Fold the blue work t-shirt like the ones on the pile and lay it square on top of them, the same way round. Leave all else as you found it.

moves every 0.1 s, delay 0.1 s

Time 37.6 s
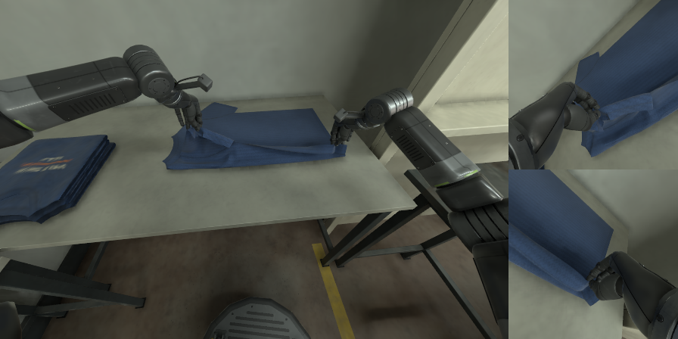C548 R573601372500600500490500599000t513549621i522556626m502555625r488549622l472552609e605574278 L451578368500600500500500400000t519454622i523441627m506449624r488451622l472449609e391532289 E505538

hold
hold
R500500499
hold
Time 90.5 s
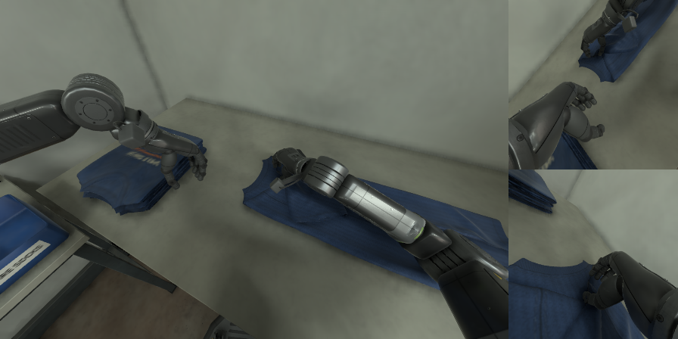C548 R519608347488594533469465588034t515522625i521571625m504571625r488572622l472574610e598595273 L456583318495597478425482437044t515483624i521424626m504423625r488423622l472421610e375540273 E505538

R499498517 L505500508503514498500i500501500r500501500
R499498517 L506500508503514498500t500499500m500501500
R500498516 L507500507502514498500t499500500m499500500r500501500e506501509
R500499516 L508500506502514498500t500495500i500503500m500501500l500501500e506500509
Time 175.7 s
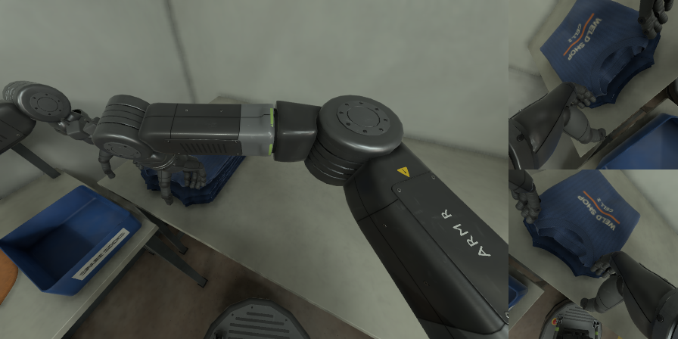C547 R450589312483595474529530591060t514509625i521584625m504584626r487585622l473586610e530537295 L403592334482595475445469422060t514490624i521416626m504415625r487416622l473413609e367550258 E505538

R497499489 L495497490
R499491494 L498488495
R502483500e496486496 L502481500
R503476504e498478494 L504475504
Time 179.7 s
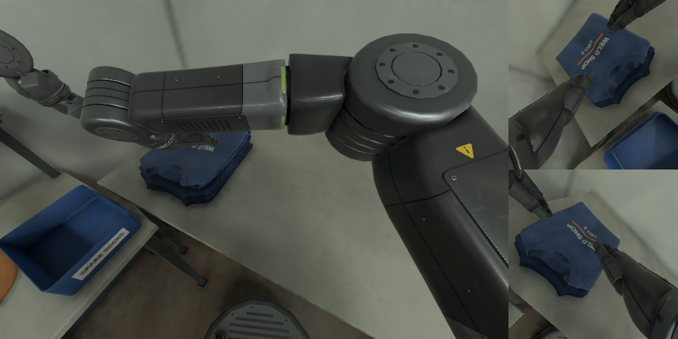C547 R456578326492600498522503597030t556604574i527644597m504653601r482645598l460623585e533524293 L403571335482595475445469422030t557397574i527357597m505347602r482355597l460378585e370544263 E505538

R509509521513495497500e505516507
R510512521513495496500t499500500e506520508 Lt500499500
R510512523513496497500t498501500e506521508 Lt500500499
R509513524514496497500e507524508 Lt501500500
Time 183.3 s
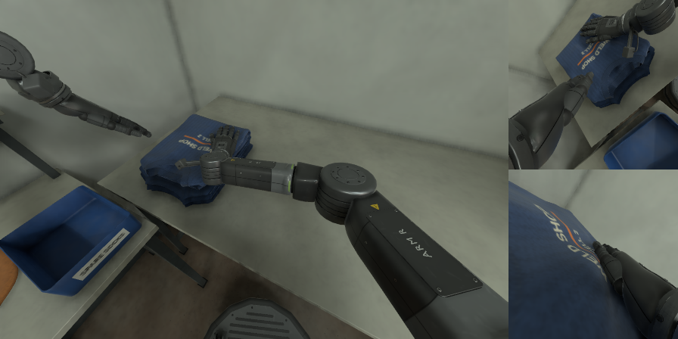C547 R469611373500586550501450586029t556604574i527644597m504654601r482645598l460623585e542571298 L403572336482595475445469422029t555396574i527357597m505347602r482355597l460378585e369544263 E505538

R501507500
R501506499
R501505499t500500501
R501504499l500500499
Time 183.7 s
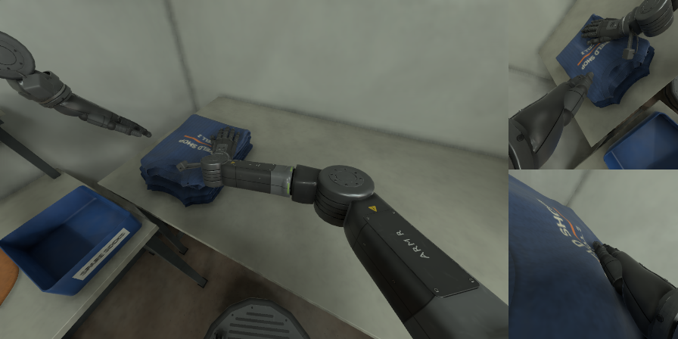C547 R469613373500586550501450586030t556604574i527644597m504654601r482645598l460623585e542572298 L403572336482595475445469422029t555396574i527357597m505347602r482355597l460378585e369544264 E505538

R501504500
R501505500t501499500i499499500
Rt500499500m500500501l500500499
R501506499l500500499
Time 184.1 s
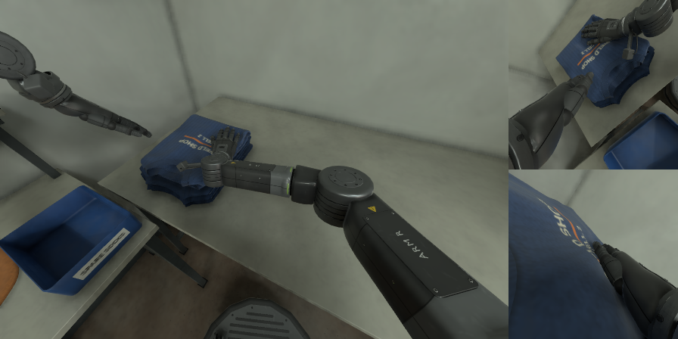C547 R469613373500586550501450586030t555604574i526643597m504654601r482645598l461621588e542572298 L403572336482595475445469422029t555396574i527357597m505347602r482355597l460378585e369544264 E505538

Rt500500501m501499502l500500498
Rm501500500l499503493
R501506499t501500500l499504492
Ri501500500m500500499r500499500l499504492
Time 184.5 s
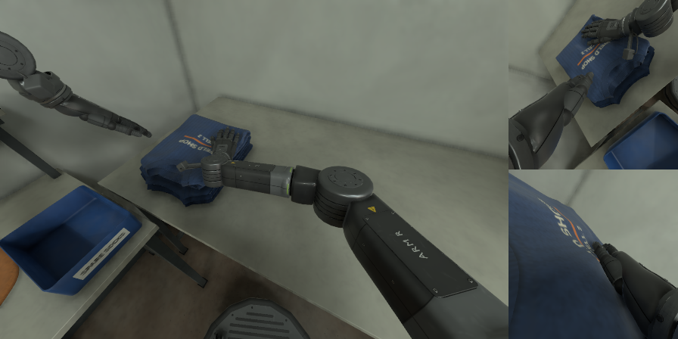C547 R469614373500587550501450586030t556604575i526643597m504655601r482645597l460622585e542572298 L403572336482595475445469422029t555396574i527357597m505347602r482355597l460378585e369544264 E505538

R502506500l499502498
Rm500500499r500500499l499502499
R501507499m500501498l500498505
Rm500501497l501498503
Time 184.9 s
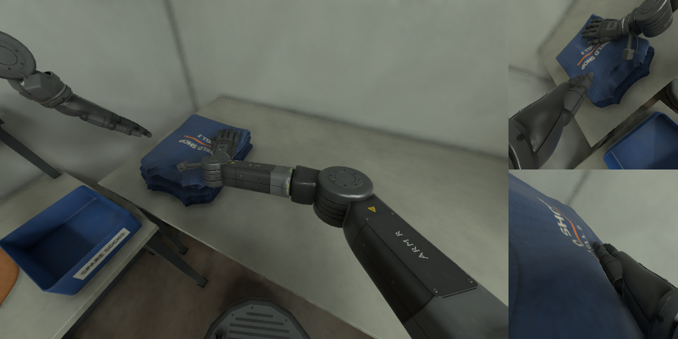C547 R469614374500587550502450587029t555604574i527643597m504653603r482645597l459626581e541572298 L403572336482595475445469422029t555396574i527357597m505347602r482355597l460378585e369544264 E505538

Rm500501497r500500501l501497504
Rm500501496
R501506500501500499500m500502495
Rm500503493
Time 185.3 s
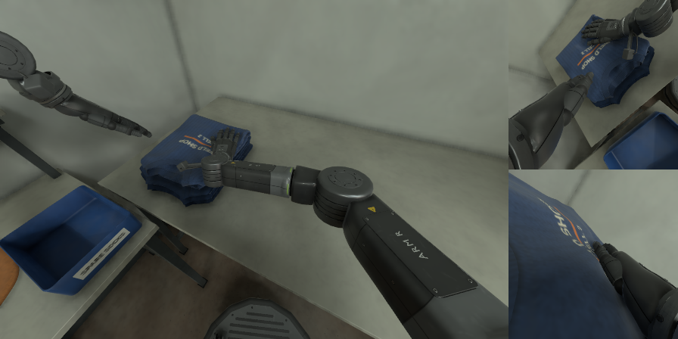C547 R469614373500587550502450587029t555604574i527643596m504654601r482645597l460623584e541572298 L403572336482595475445469422029t555396574i527357597m505347602r482355597l460378585e369544264 E505538

Rm500501498
Rm500500501
Ri499500500m500498505
Rm500499503r500499501
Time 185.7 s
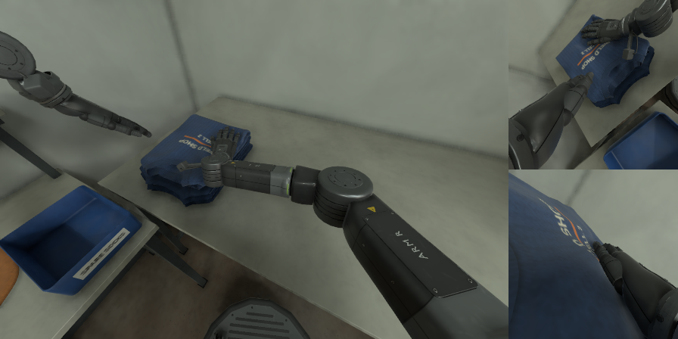C547 R469614374500587550501450587030t555604574i527643596m504655598r482645597l460623585e541572298 L403572336482595475445469422029t555396574i527357597m505347602r482355597l460378585e369544264 E505538

R501504499m500498503
R501499499
R501495499e500503499
R501491499m500499501
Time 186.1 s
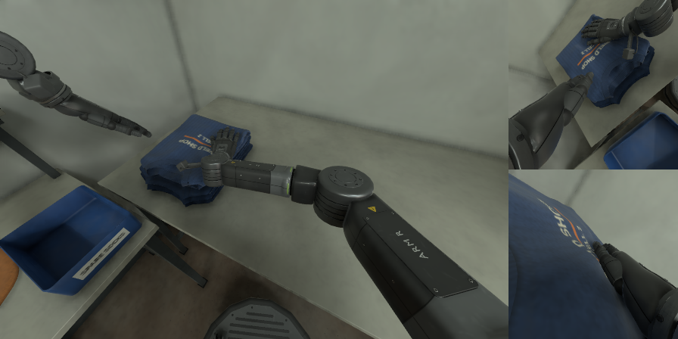C547 R469613373500587550501450587029t555604574i526643596m504654601r482645598l460623585e542572298 L403572336482595475445469422029t555396574i527357597m505347602r482355597l460378585e369544264 E505538

R502488499
R502485499
R502485499i501500500
R501486500
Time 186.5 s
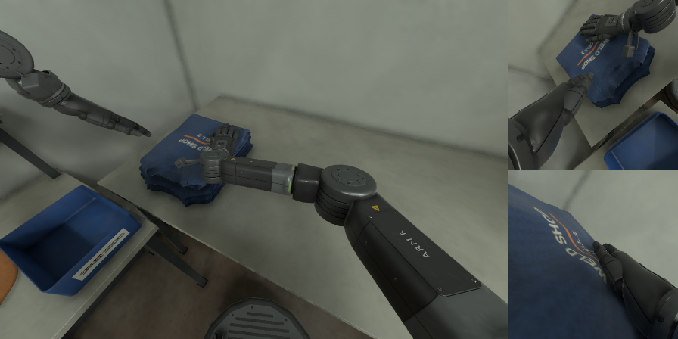C547 R469609373500586550501450586029t556604574i526643596m504653602r482644598l460623585e543572297 L403572336482595475445469422029t555396574i527357597m505347602r482355597l460378585e369544263 E505538

R500481500
R500473499
R499467498
R500464498e499480503
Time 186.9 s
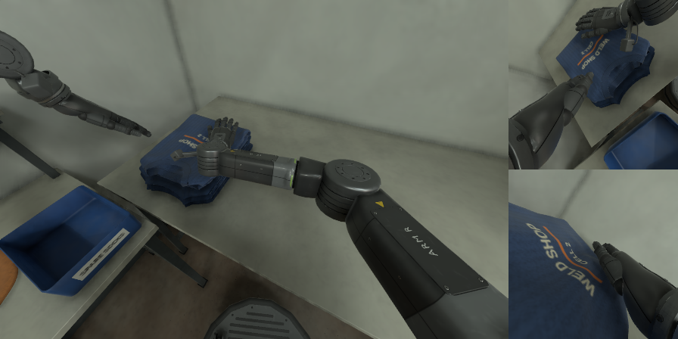C547 R469601373501586551501449586029t556604574i527643596m504653602r482644598l460623585e543568298 L403572335482595475445469422029t555396574i527357597m505347602r482355597l460378585e369544263 E505538

R500464497e499479503
R501463498e499480502
R501463498e500481501
R502463499e499476501
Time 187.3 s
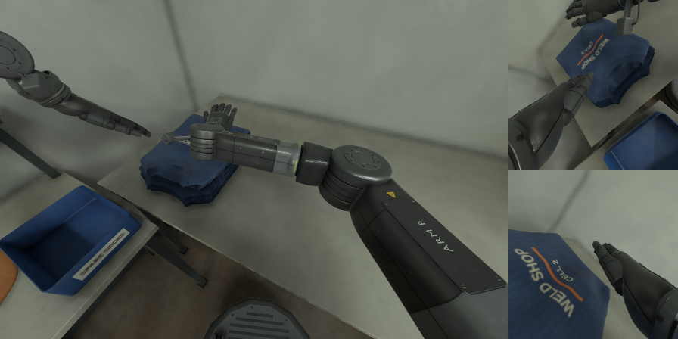C547 R469587373501586551501449586029t556604574i527643596m504653602r482644598l460623585e543561299 L403572336482595475445469422029t555396574i527357597m505347602r482355597l460378585e370544263 E505538

R501471499e499480501
R502484499
hold
hold
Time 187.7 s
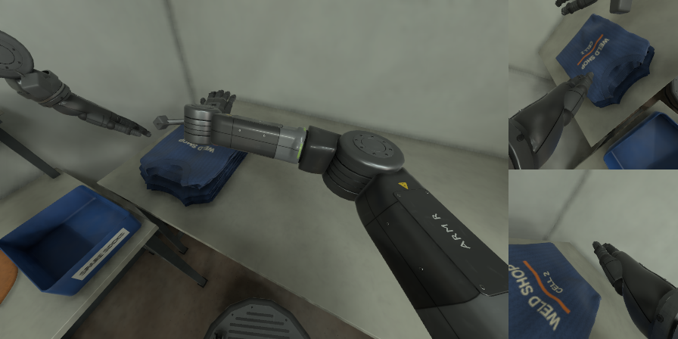C547 R469577372501586551501449586029t556604574i527643596m504653602r482644598l460623585e543553300 L403572335482595475445469422029t555396574i527357597m505347602r482355597l460378585e369544263 E505538

hold
hold
B494497500
B484492500
B472487500
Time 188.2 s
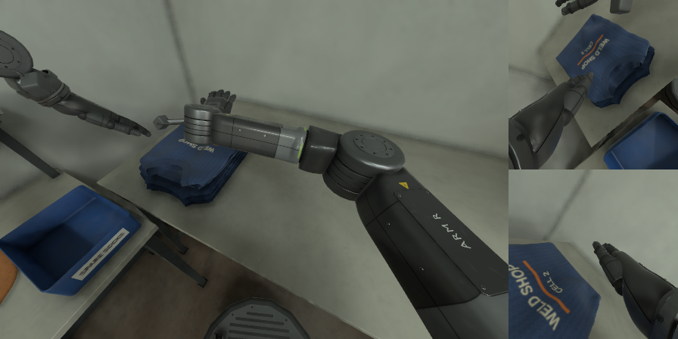C548 R469578372501586550501450586029t556604574i527643596m504653602r482644598l460623585e544553299 L403572335482595475445469422029t555396574i527357597m505347602r482355597l460378585e370544262 E505538

B462482500
B453478500
B447476500
B442474500
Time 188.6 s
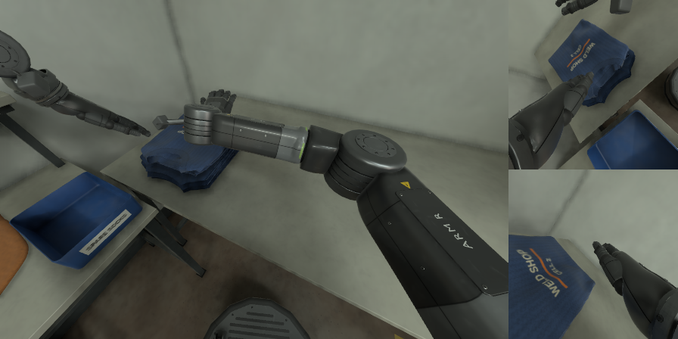C547 R469577372501586551501449586029t556604574i527643596m504653602r482644598l460623585e545553296 L403571335482595475445469422029t555396574i527357597m504347602r482355597l460378585e370544259 E505538

B441473500
B442473500
B446475500
B451477500
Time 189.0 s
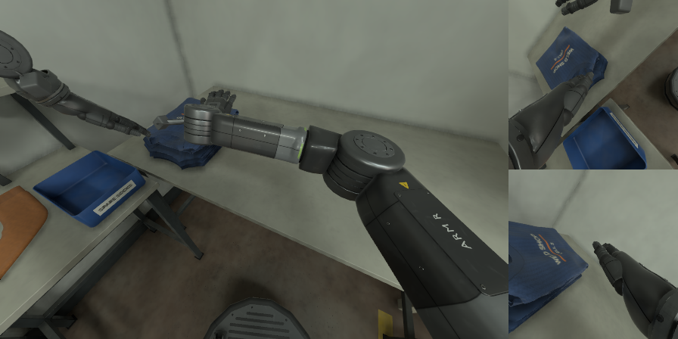C547 R469577372501586551501449586029t556604574i527643596m504653602r482644598l460623585e544553300 L403571335482595475445469422029t555396574i527357597m504347602r482355597l460378585e369544263 E505538

B458480500
B468485500
B478490501
B489495501
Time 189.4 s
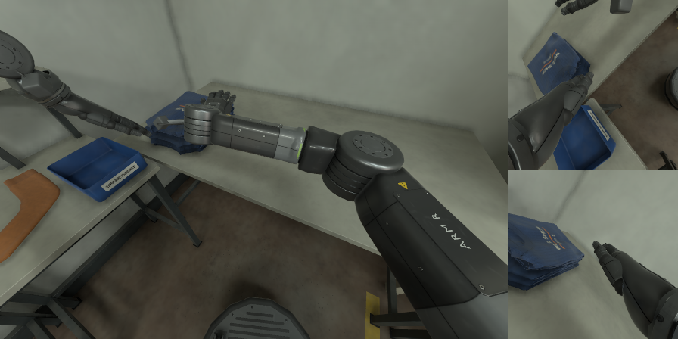C547 R469577373500586551501449586029t556604574i527643596m504653602r482644598l460623585e543554301 L403571336482595475445470422029t555396574i527357597m504347602r483355597l460378585e369544265 E505538

hold
hold
R501500501
hold
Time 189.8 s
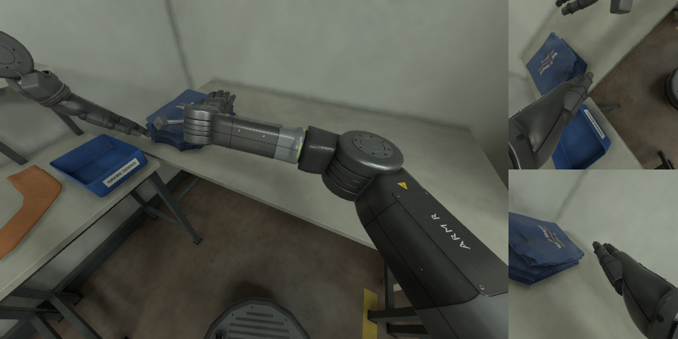C547 R469578373501586551501449586029t556604574i527643596m504653602r482644598l460623585e543553300 L403572336482595475445469422029t555396574i527357597m504347602r482355597l460378585e370544263 E505538

hold
hold
hold
hold
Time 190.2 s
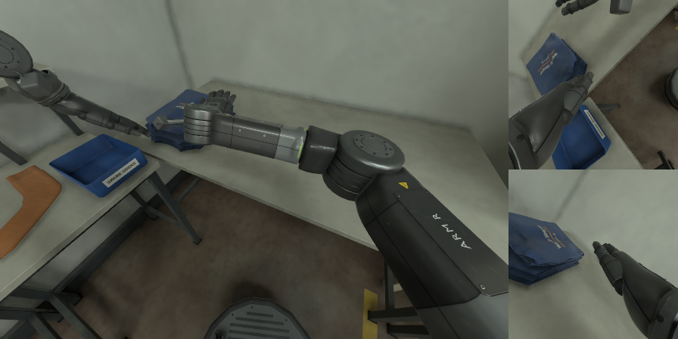C547 R469577372500586551501449586029t556604574i527643596m504653602r482644598l460623585e543553300 L403571335482595475445469422029t555396574i527357597m504347602r482355597l460378585e369544263 E505538

hold
hold
hold
Lt507505503i499503504m500501501
Lt522527517i497513513m500510509r501504504l501500501
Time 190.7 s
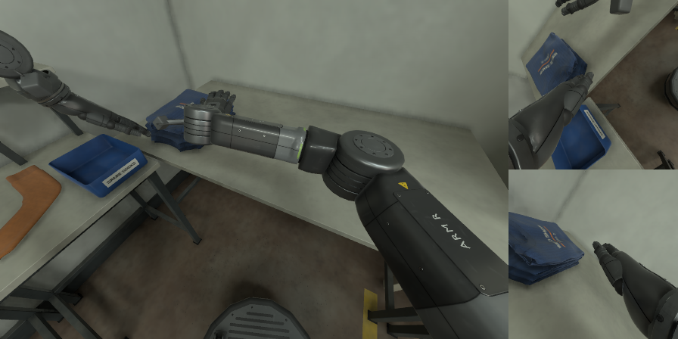C547 R469578372501586551501449586029t556604574i527643596m504653602r482644598l460623585e543553300 L403572335482595475445469422029t555396574i527357597m504347602r482355597l460378585e369544263 E505538

Lt518556535i496522519m500526518r502515514l503504505
Lt488582545i496528520m499534519r503522517l507511512
Lt442590533m499531513r504525516l509513512
Lt448562515i498516508m500520506r503518509l508513511
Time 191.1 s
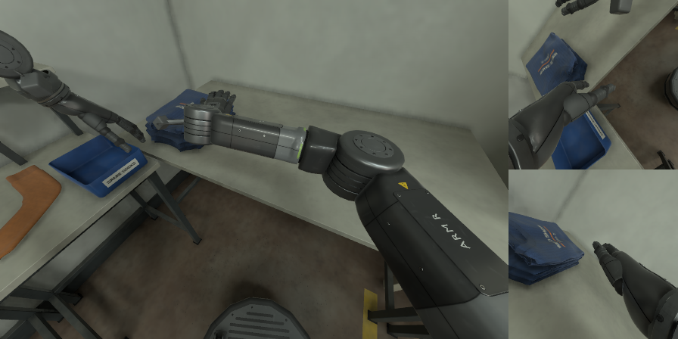C547 R469578372501586551501449586029t556604574i527643596m504653602r482644598l460623585e543553300 L403572335482595475445469422069t566464617i522382619m504377622r485374613l465384593e369544263 E505538

Lt463533500m500512502r502515507l505508506
Lt487512497l502505503
Lt493504499m500502500
Rt507495502i499497504m500499501 Lt497502499
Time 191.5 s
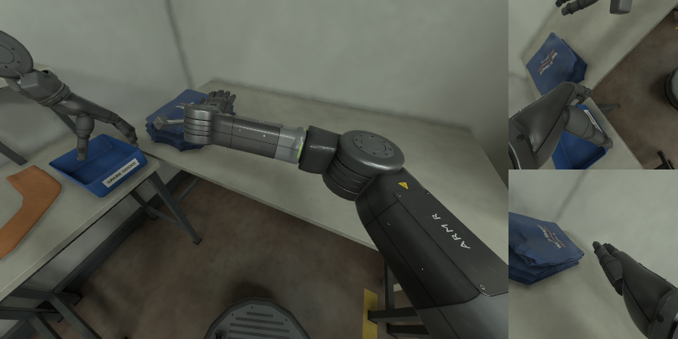C547 R469578372501586551501449586029t556604574i527643596m504653602r482644598l460623585e543553300 L403572335482595475445469422096t518511624i521393624m504393625r488391621l471395602e369544263 E505538

Rt522473517i497487514m500490509r501496504l500499501 Lr500501500
Rt518444535i496477520m500476517r502486512l503497505
Rt488418546i495469522m500466518r504479517l506490511
Rt442410533i497479513m500466513r504477515l510483516
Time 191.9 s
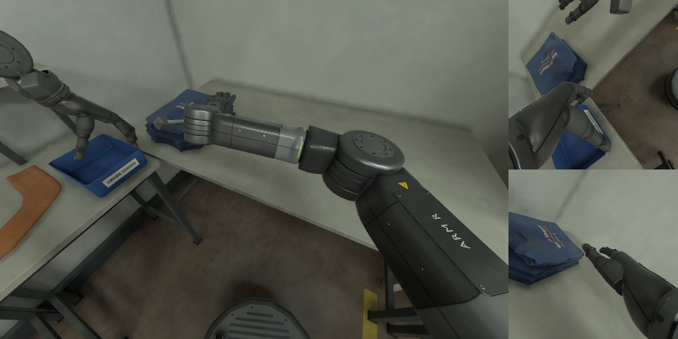C547 R469578372501586551501449586042t576579590i524631610m504642612r483639603l461622586e543553300 L403572335482595475445469422096t515513623i521394624m504393625r488393622l472396602e369544263 E505538

Rt443439515i498485507m500477506r503478512l508488510
Rt463467500r501483507
Rl502497502
Rt495495498r500496501l501497502
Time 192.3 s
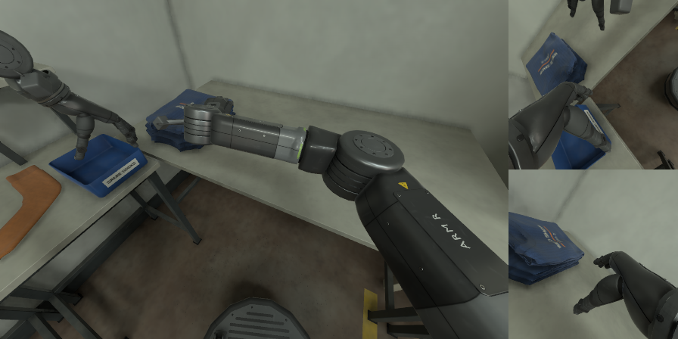C547 R469578372501586551501449586096t518491624i521603625m505607625r487609621l470607600e543553300 L403572335482595475445469422096t515513623i521394624m504393625r488393622l472396602e369544263 E505538

Rl501499501
Rl501499501
hold
hold
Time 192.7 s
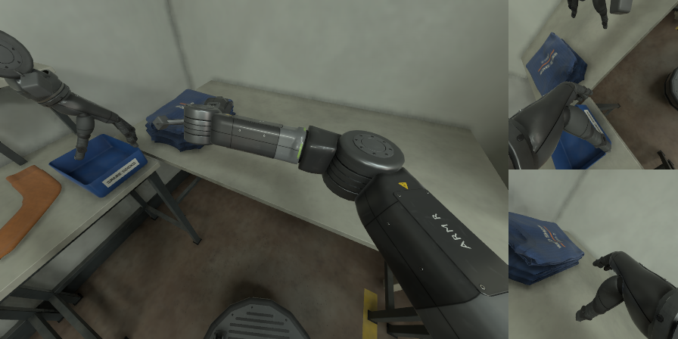C547 R469578372501586551501449586096t515488623i521602625m505606625r487607622l471605602e543553300 L403572335482595475445469422096t515513623i521394624m504393625r488393622l472396602e369544263 E505538

hold
hold
hold
hold
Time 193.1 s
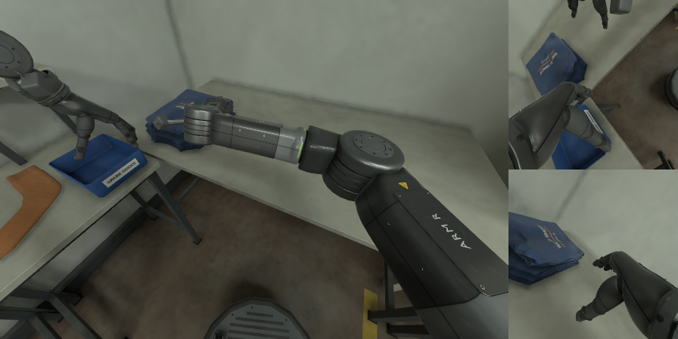C547 R469578372501586551501449586096t515488623i521602625m505606625r487607622l472604602e543553300 L403572335482595475445469422096t515513623i521394624m504393625r488393622l472396602e369544263 E505538

hold
hold
hold
hold
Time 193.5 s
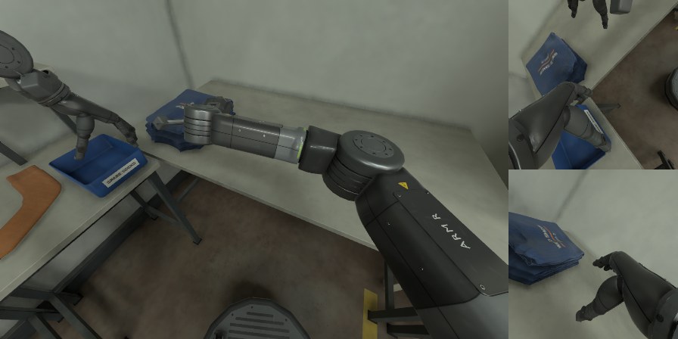C547 R469578372501586551501449586096t515488623i521602625m505606625r487607622l472604602e543553300 L403572335482595475445469422096t515513623i521394624m504393625r488393622l472396602e369544263 E505538

done
